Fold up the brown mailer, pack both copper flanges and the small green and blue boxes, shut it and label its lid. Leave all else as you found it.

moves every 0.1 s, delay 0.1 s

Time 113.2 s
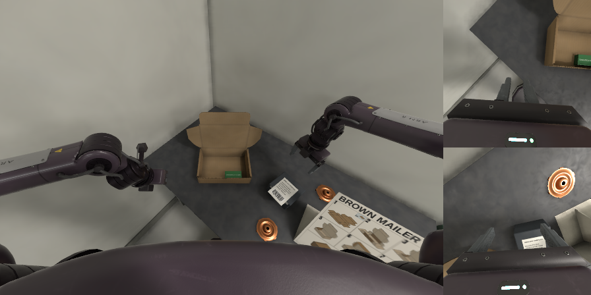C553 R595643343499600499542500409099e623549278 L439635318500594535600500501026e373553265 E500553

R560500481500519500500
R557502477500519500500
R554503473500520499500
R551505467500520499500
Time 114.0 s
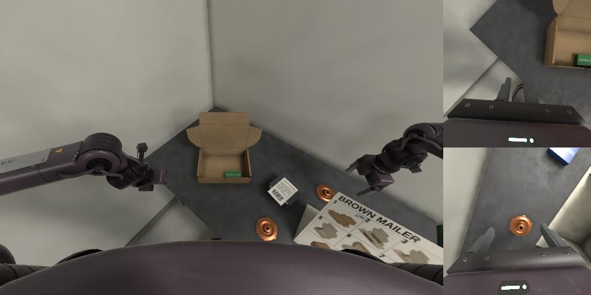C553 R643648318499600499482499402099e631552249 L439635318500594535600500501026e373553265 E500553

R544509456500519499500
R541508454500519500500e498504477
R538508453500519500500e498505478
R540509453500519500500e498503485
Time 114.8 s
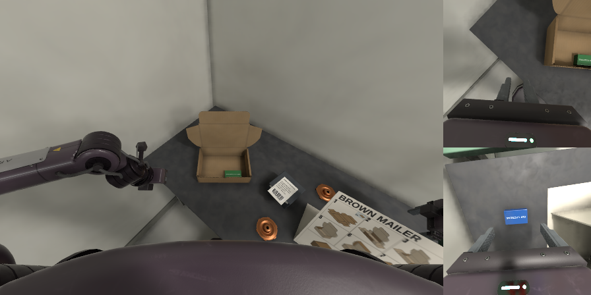C552 R676654285499600500436500423099e631552236 L438634319500594535600500501026e372553265 E500553

hold
hold
hold
hold
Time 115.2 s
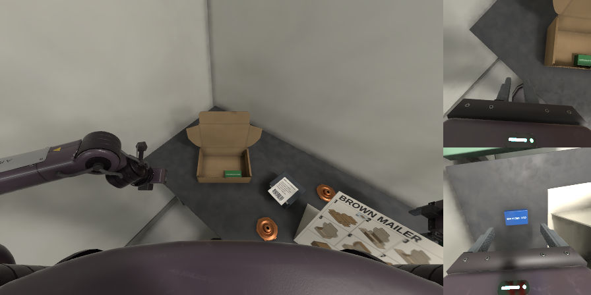C553 R677654285500600500437500423099e631552236 L439634318500594535600500501026e373553265 E500553

R498499499
hold
hold
hold
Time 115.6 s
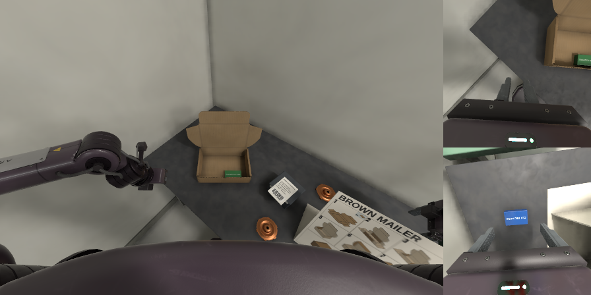C552 R676654285500600500437500423099e631552236 L439634318500594535600500501026e373553265 E500553

R499517498
R499534497
R500541498
R500540499
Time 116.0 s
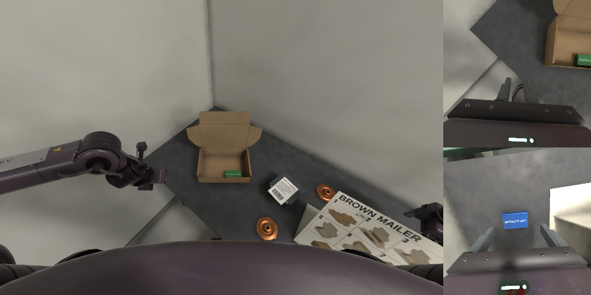C552 R676667284500600500436499423099e631553243 L439634318500594535600500501026e373553265 E500553

R499529499
R498515499
R499506499
hold
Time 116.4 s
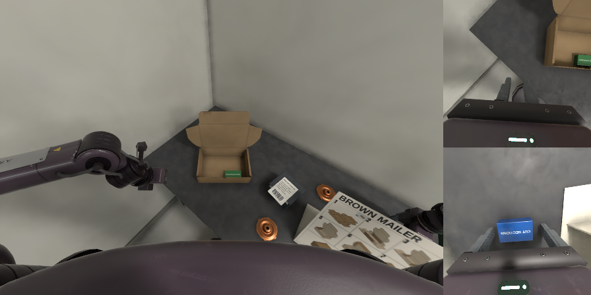C553 R676676284500600499436499423099e631555249 L439634318500594535600500501026e372553265 E500553

hold
R499498499500500500460
R499499500500500500460
R499499500500500500460
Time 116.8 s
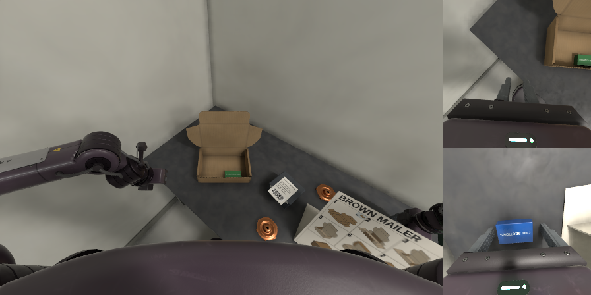C553 R676676284500600500436500423099e631555250 L439634318500594535600500501026e373553265 E500553

hold
hold
R499498498501500500460
R499499499501500500460
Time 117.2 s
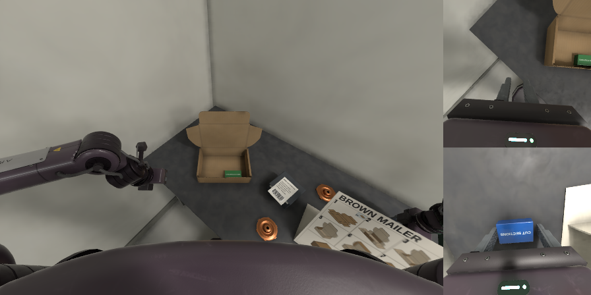C553 R676676284500600500437500423069e631555250 L439634318500594535600500501026e373553265 E500553

R499499499500500500490
R499497500500500500490
R499489499500500500490
R499478499
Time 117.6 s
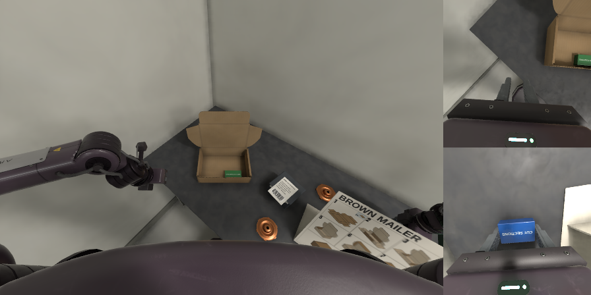C553 R676675284499600500436499423069e631554248 L439634318500594535600500501026e373553265 E500553

R499468499e501491482
R499462498e501490480
R499458498e499491480
R498459498
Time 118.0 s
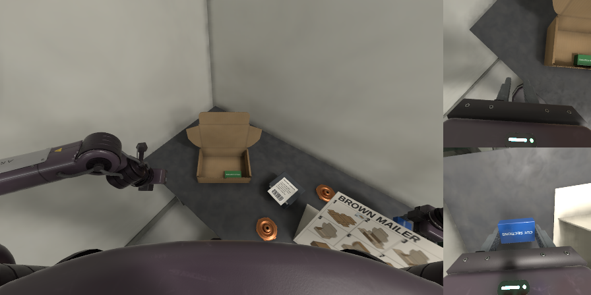C552 R676659284500600500436500423069e631551238 L438635318500594535600500501026e373553265 E500553

R498474499
R499491500
hold
hold
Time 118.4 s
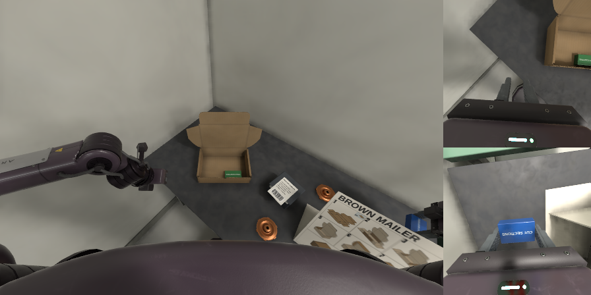C552 R676653284499600500436500423069e631550236 L439635318500594535600500501026e373553265 E500553

hold
hold
R479493517500492499500
R460489537500483500500
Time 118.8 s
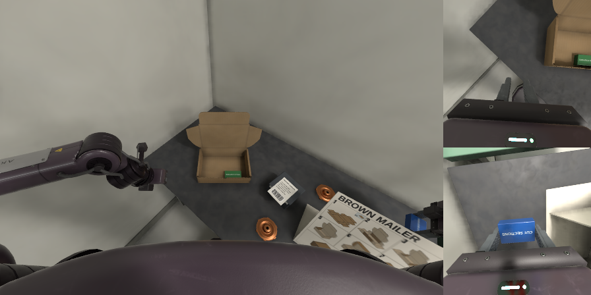C552 R675653285499600500437499422069e631550235 L438635318500594535600500501026e372553265 E500553

R454491546500480500500
R456496547500481500500
R456496548500481500500
R457493548500480500500
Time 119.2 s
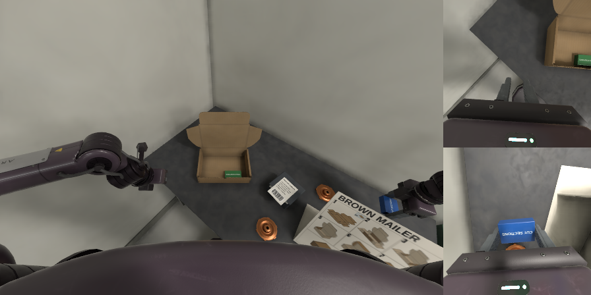C553 R656650305500600499463499407069e631551244 L439635318500594535600500501026e373553265 E500553

R457492546501480500500 L499499498500500500500
R455493543501481501500
R452492539500481500500
R449492536500481500500
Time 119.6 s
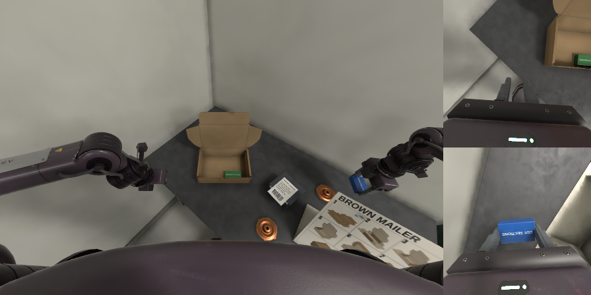C553 R633647327500600500497500400069e630553258 L439635318500594535600500501026e373553265 E500553

R446492532500481500500e492499534
R444493528500480500500
R440494523501480500500
R435496518500481500500
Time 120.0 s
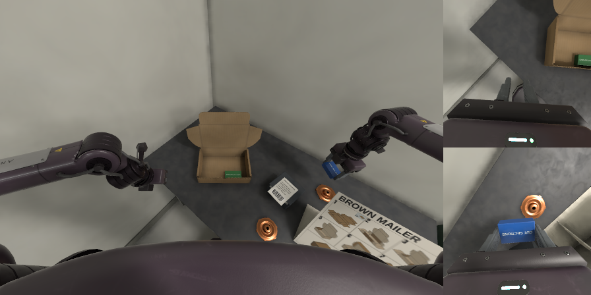C553 R612644339500600500524500403069e626553271 L439635318500594534600500501026e373553265 E500553

R435495515500481500500
R436496513500481501500e481499535
R437498509500481501500e478493536
R437499506500480500500e475492536
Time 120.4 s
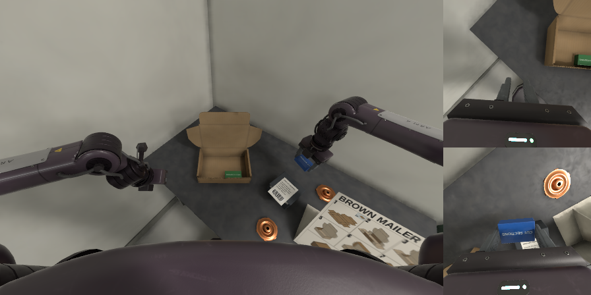C553 R583643345500600500551500414069e617552286 L439635318500594535600500501026e373553265 E500553

R437501503501480500500e472491535
R438503502501481500500e469495534
R437504501500481500500e463500534
R437505498500481501500e462504533
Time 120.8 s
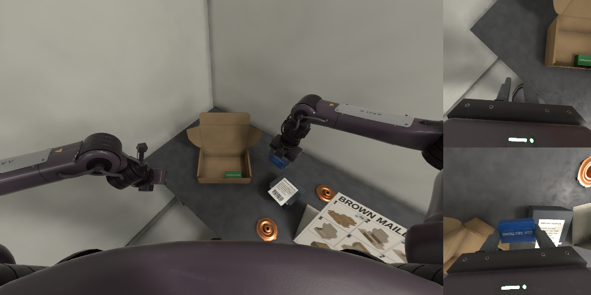C553 R555645346500600500575500433069e603550301 L439635318500594534600500501026e373553265 E500553

R437503497500481501500
R436504496500480500500
R436505494500480500500e449500525
R437506494501481501500e446494522
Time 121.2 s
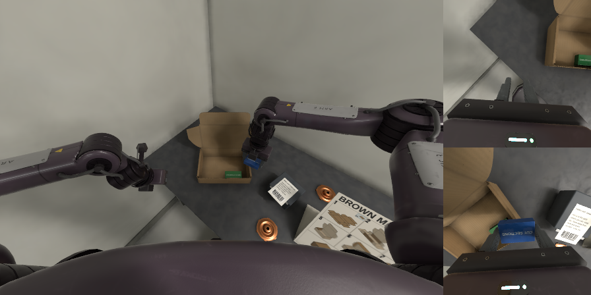C553 R526647344500600499591499459069e583551312 L439636318500594534600500501026e373553264 E500553

R438506494501481501500e443498516 Le501501502
R438507495500480500500
R439507496500480500500
R442503498501482501500
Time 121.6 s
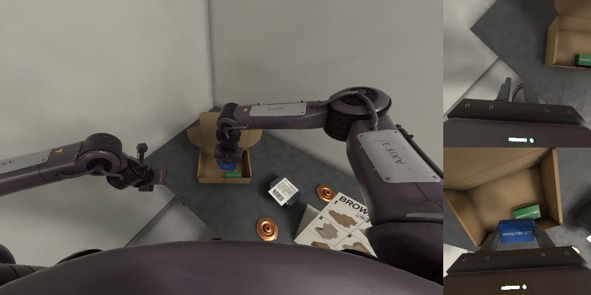C553 R498650342501600499599499488069e558552317 L439635318500594535600500501026e374553264 E500553

R465502498501490501500 L502499499
R490500498500497501500
hold
hold
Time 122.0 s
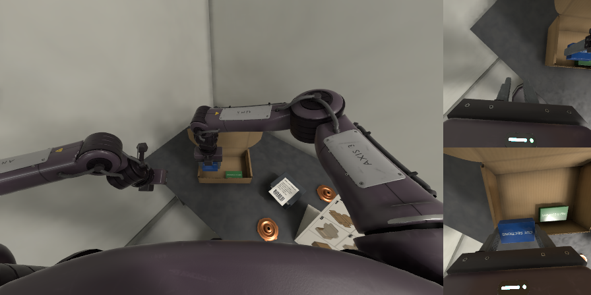C553 R486651342500600499600500502069e550553317 L440635318500594534600499501026e375553265 E500553

hold
R500499499
R500499499
R501499500
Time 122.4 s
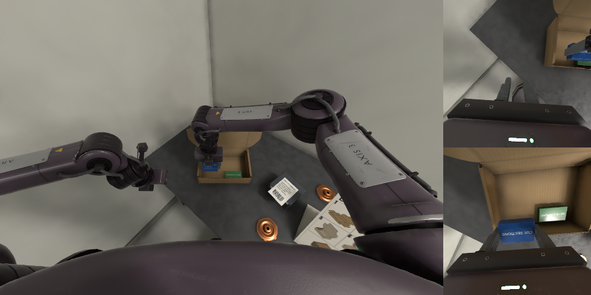C553 R486651342500600499600500501069e549553317 L439635318500594535600500501026e374553265 E500553

hold
hold
R502499499
hold
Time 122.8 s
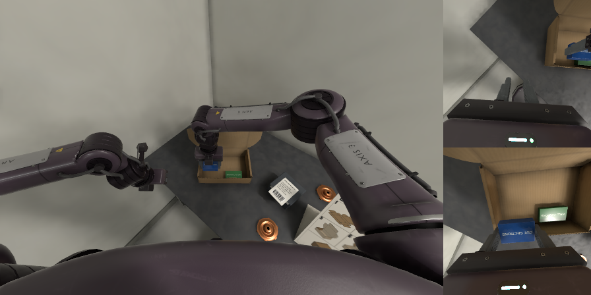C553 R486651342500600499600500501069e550553317 L439635318500594534600500501026e374553265 E500553

R502510499
R504530500
R505544500
R503548498501500500500
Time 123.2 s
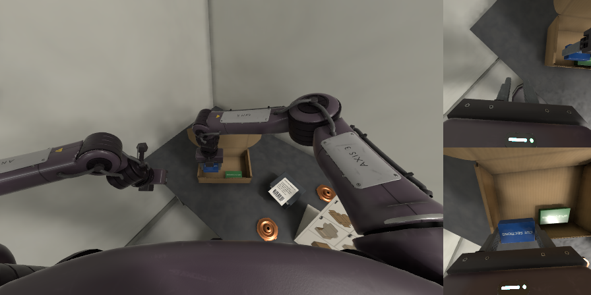C553 R487660342500600499600500501069e548560316 L439635318500594535600500501026e374553265 E500553

R502539497
R502523498
R503510499500500500514
R502503498500499500511
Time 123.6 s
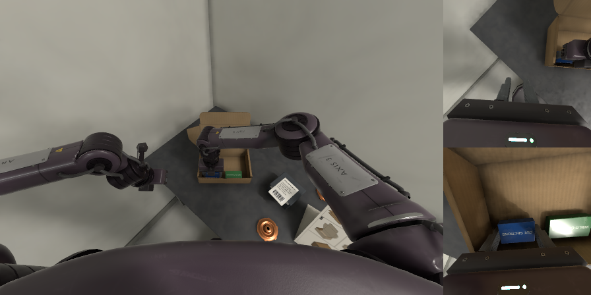C553 R488675342500600500600500501069e545567314 L439635318500594534600500501026e374553265 E500553

R501500499
hold
hold
hold
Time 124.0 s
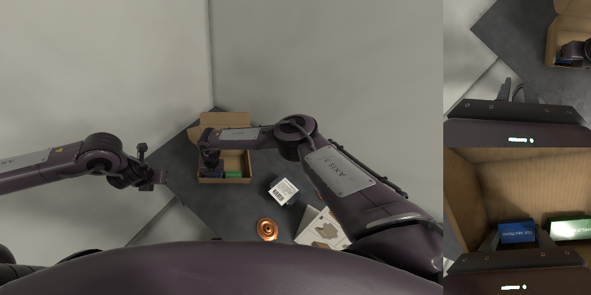C553 R488676342500600500600500502080e544567314 L439635318500594535600500501026e374553265 E500553

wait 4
R502499499
hold
hold
hold
R502473499
R503448499500501500500e514467507
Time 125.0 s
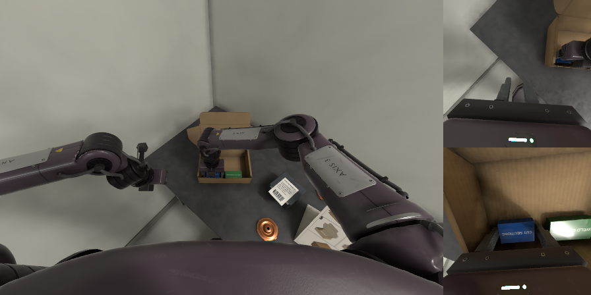C553 R488675342500600499600500502080e546564315 L439635318500594534600500501026e374553265 E500553

R508442499500503500500
R515448499500505499480
R530462501501510498500
R544478503502516497500e533483499
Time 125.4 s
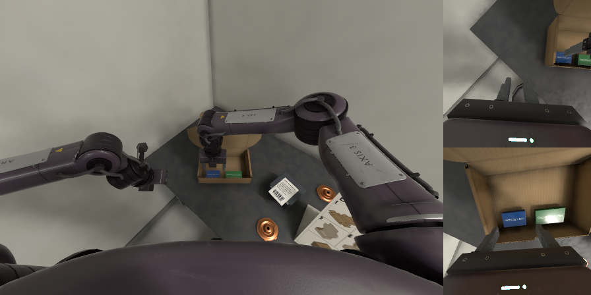C553 R492651343501600501600499496080e557551317 L439635318500594535600500501026e374553265 E500553

R554489503502520496500e534482497
R559493502503522496500e537486494 L506500499500502500534
R562495502503523496500e541493491 L529502497500512500500
R564496503503523495500e539496489 L555504495500523500500e522503544
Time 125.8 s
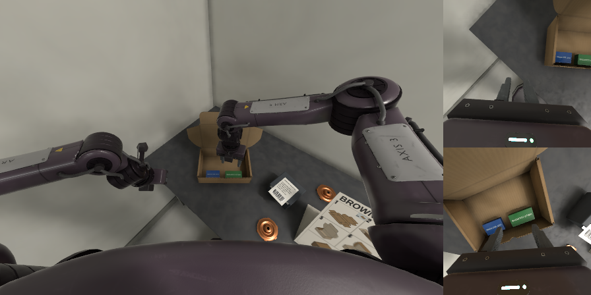C553 R516645345507600504594495465060e575544315 L442635318501594534600499498026e376554269 E500553

R564497503503523495500e536498488 L565505495500528501500
R563498503503523496500e534498486 L564505496500529500500
R561497499503522496500e533499484 L562505493500529500500
R560495495503522496500e532498482 L560503490500529500500
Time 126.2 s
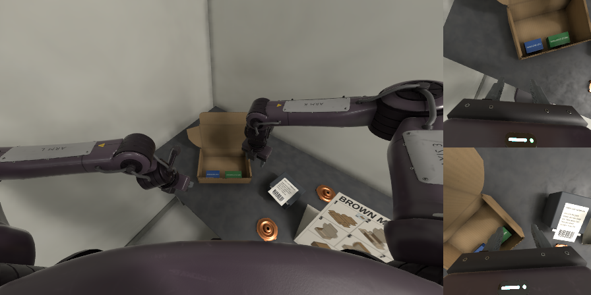C553 R544645347515599505575492434060e592544308 L469638316515594530590500456060e389556290 E500553

R560498489503523496500 L559504486500528499500
R559502484503523495500 L558508482500527499500
R558504483503523495500 L556511479500526499500
R557507482503523496500 L554512475500524500500
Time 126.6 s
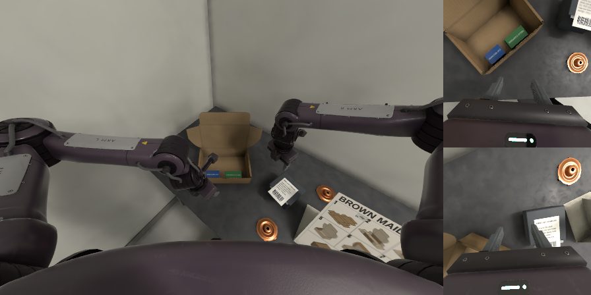C553 R570645342522597503547492412060e607545298 L495642311526594521563500423060e407561305 E500553

R556509479503523496500e524505475 L552512470500523500500
R557510476503522495500e522504474 L551512466501522499500
R558509475503522495500e522506471 L551513465500522499500
R557507474503523495500e520507470 L551515465500522499500
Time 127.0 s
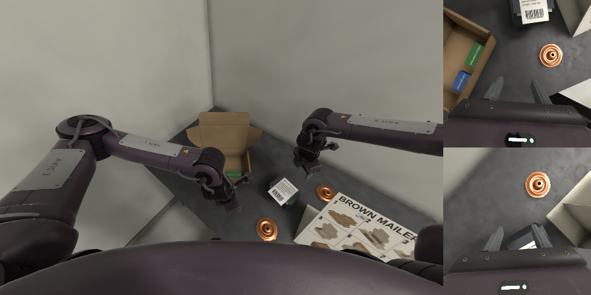C553 R596649333529596498513494401060e618547284 L519647298532594511532500405060e430567312 E500553

R554508475504523495500e516505473 L551518464500522499500
R548508478503521496500 L546518465500521500500
R528504487502513498500 L527510478500513500500
R508501495 L507502493
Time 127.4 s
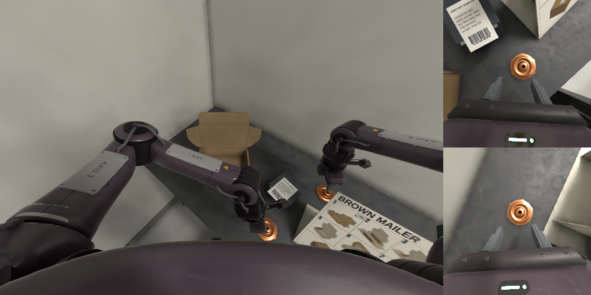C553 R618654324532594493480499402060e623549274 L540655284534594500501500400060e450573311 E500553

R497498499500500499500
hold
hold
hold
